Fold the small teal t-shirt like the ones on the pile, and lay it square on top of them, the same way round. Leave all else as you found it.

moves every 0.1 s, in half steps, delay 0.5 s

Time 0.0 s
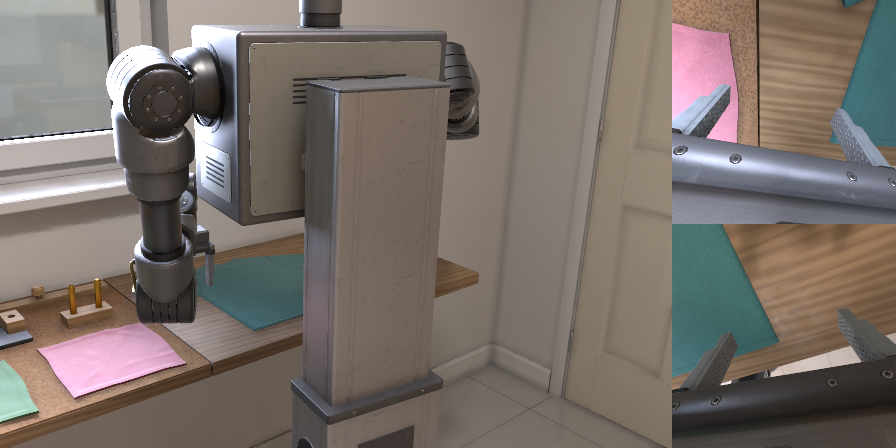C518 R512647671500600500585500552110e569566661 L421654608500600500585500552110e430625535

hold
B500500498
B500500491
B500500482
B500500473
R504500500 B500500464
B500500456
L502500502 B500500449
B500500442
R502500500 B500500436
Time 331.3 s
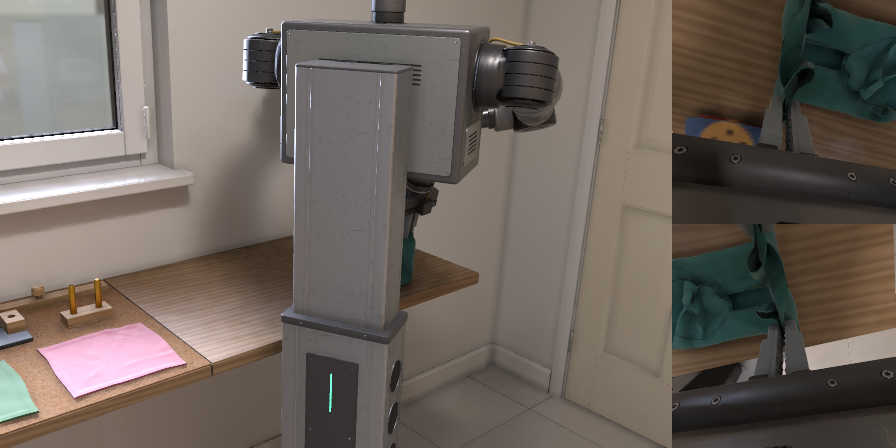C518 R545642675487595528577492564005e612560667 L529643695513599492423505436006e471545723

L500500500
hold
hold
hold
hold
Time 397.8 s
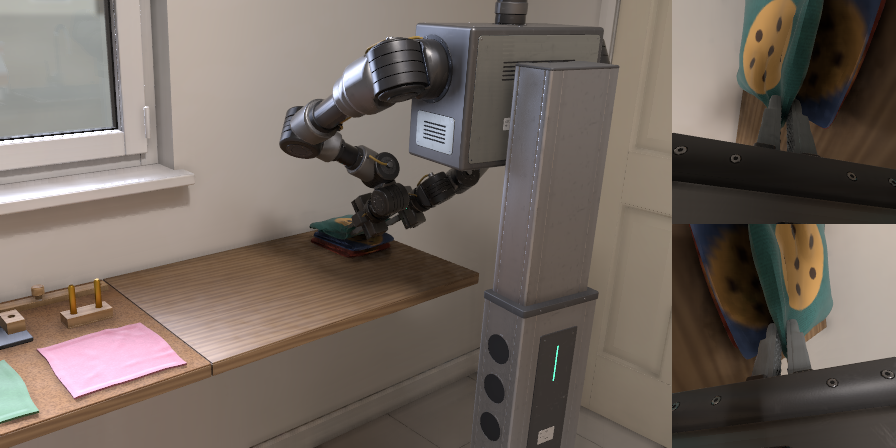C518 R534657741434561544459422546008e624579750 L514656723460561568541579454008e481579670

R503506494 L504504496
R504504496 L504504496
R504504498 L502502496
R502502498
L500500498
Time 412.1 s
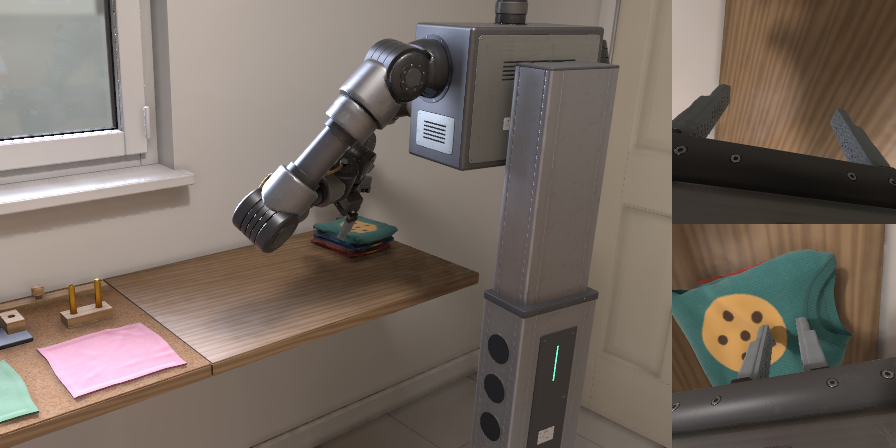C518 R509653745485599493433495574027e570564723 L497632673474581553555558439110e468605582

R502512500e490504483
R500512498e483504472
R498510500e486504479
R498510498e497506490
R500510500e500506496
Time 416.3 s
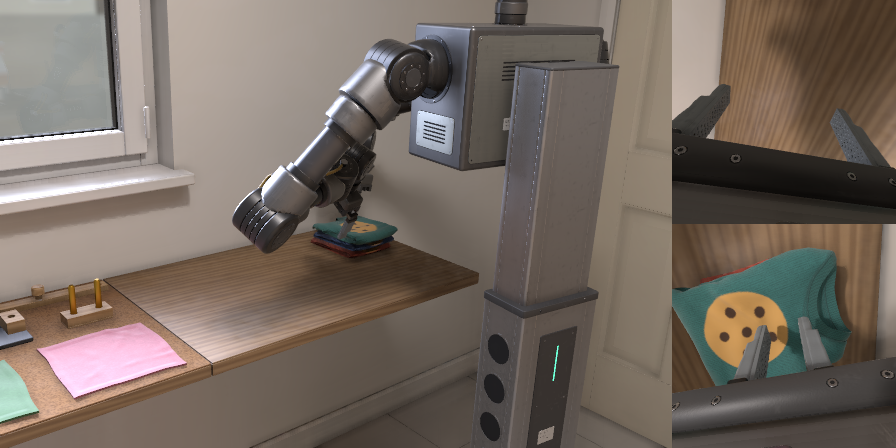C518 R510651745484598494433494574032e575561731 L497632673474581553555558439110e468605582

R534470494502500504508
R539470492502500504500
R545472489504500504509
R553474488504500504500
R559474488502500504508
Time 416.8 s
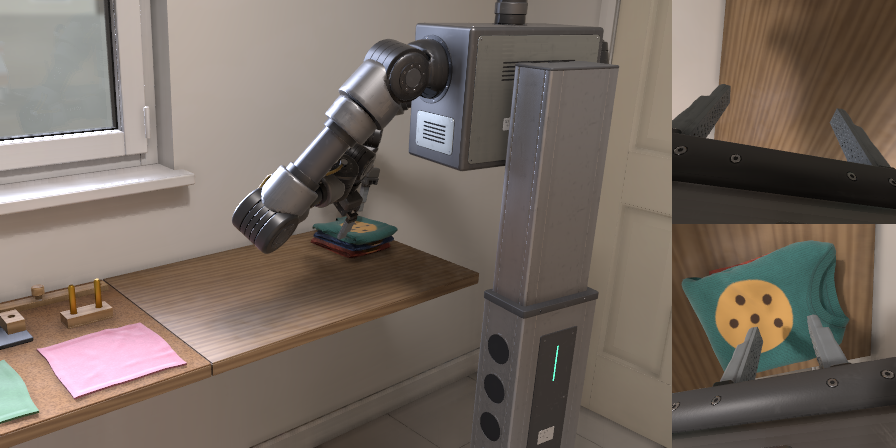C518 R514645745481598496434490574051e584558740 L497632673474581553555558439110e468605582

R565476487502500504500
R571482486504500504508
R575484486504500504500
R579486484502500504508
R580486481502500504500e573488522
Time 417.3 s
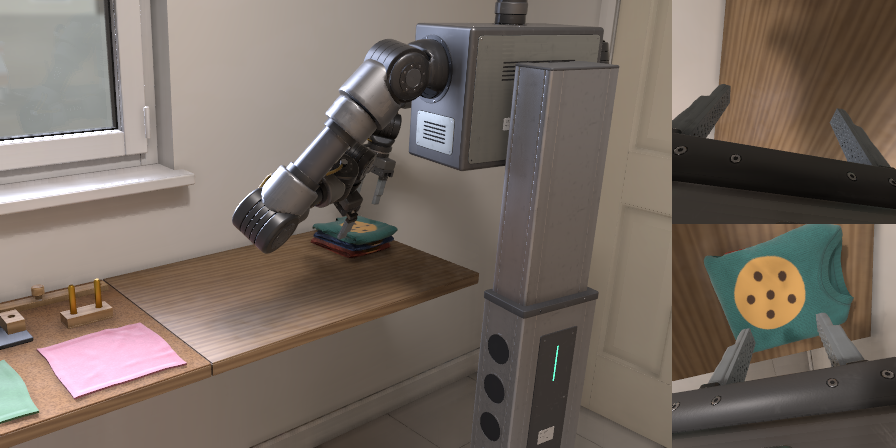C518 R524638742478598500434485574068e598556749 L497632673474581553555558439110e468605582

R580488481502500504506e564474519
R578488480e562472517
R578492478502500502506e564486513
R574494480502498502500
R570496480502498502504
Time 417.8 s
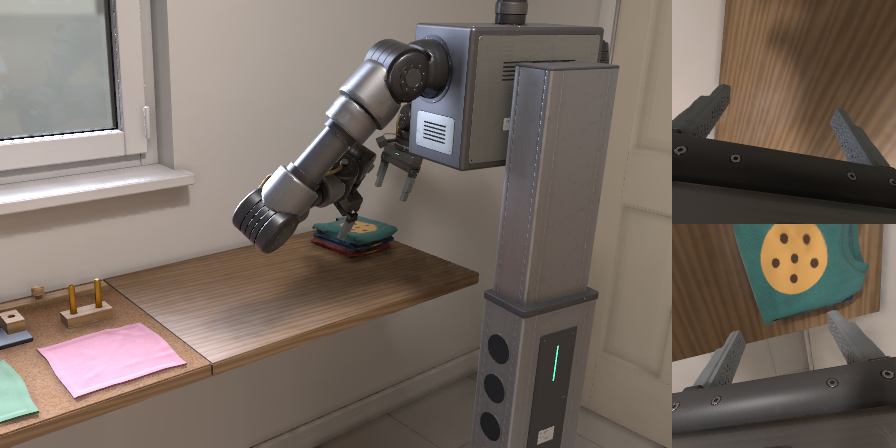C518 R542633739474597504435480573092e616555757 L497632673474581553555558439110e468605582

R565498483502500502500
R557498486
R547498489
R537498492500500502500
R524500495
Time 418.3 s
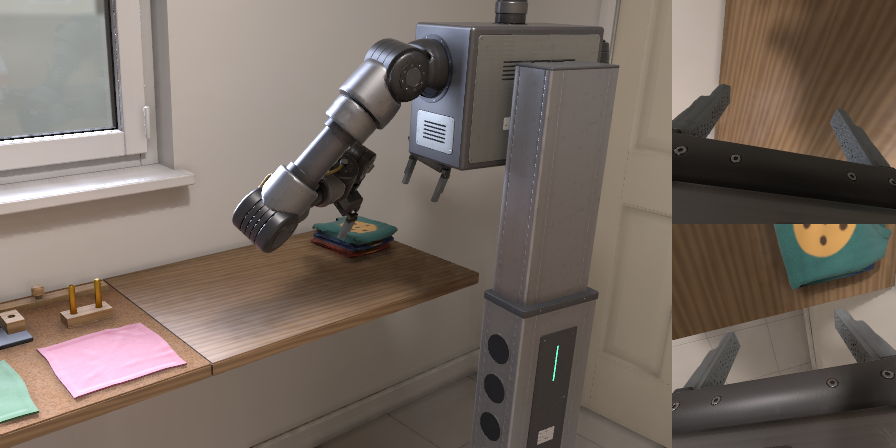C518 R561631734471596506436476573104e632551760 L497632673474581553555558439110e468605582

hold
hold
hold
hold
hold
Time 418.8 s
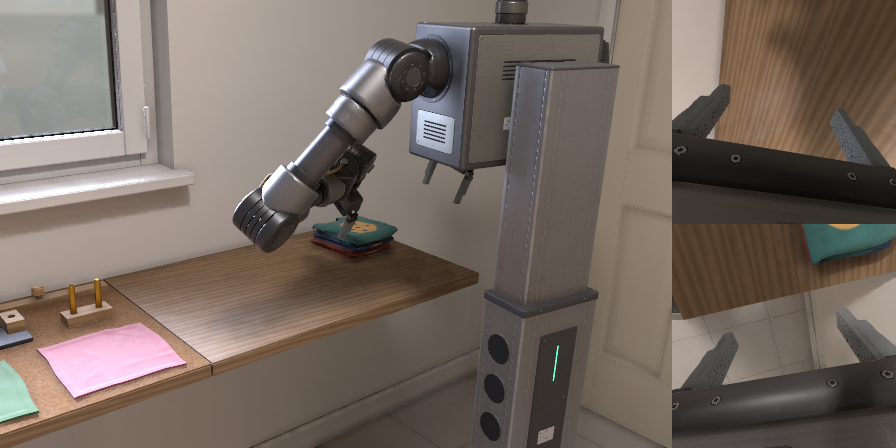C518 R575630731470595507436474572108e644552760 L497632673474581553555558439110e468605582

hold
hold
hold
hold
hold
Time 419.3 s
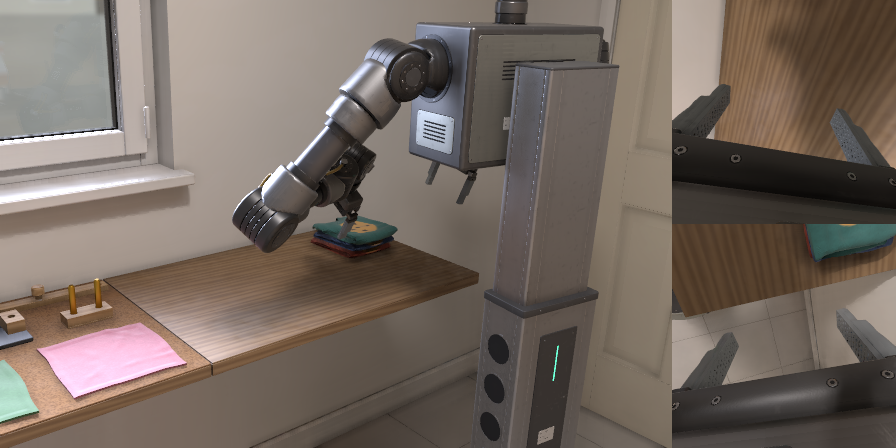C518 R576630730470595507436474572108e645552760 L497632673474581553555558439110e468605582

hold
hold
hold
hold
hold
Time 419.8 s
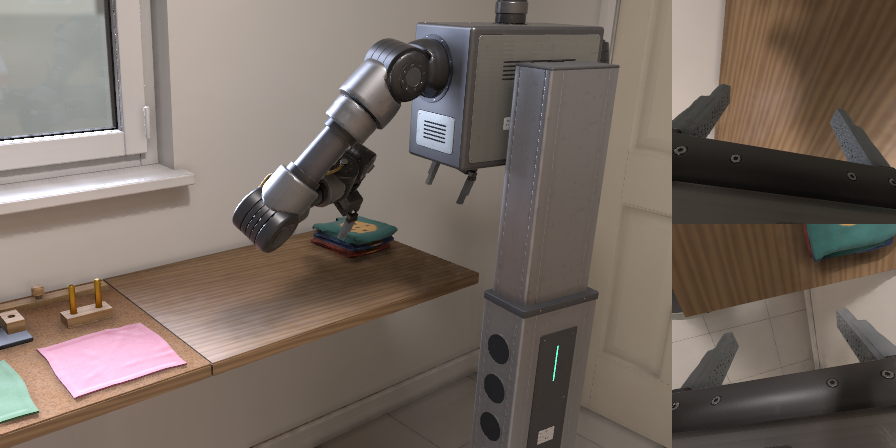C518 R576630731470595507436474572108e645552760 L497632673474581553555558439110e468605582

hold
hold
hold
hold
hold
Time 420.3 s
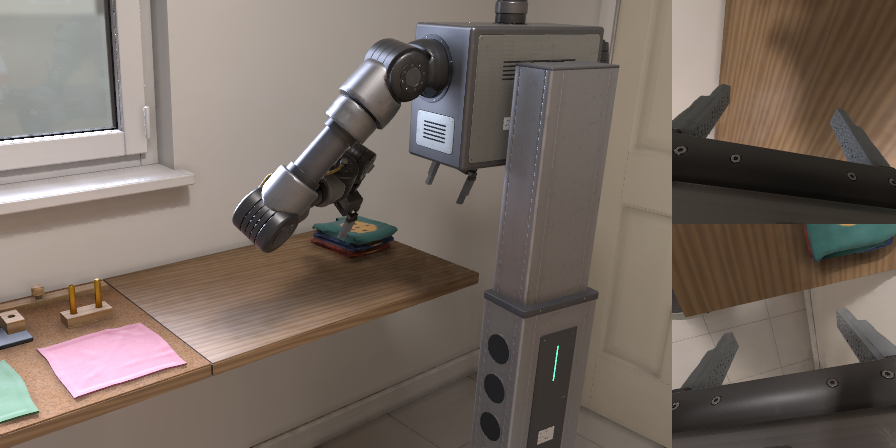C518 R576630731470595507436474572108e645552760 L497632673474581553555558439110e468605582

done
